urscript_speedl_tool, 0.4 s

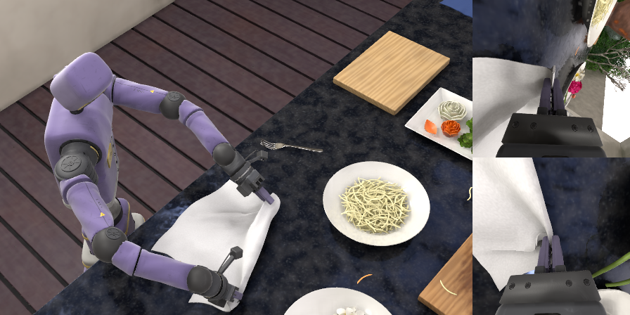R -90 1414 761, 44 87 23, 79 -25 -56, 3. L 2 1371 1027, 65 58 -48, 47 -81 -34, 2. Camera 1440, -5 75 65, 100 6 0

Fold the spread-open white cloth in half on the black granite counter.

speedl(in_tool([-0.003, 0.003, 0.004, 0.00, 0.00, 0.00]), a=5) # right
rq_move(255) # right
speedl(in_tool([0.001, 0.000, 0.000, -0.02, 0.01, 0.00]), a=5) # left
rq_move(252) # left
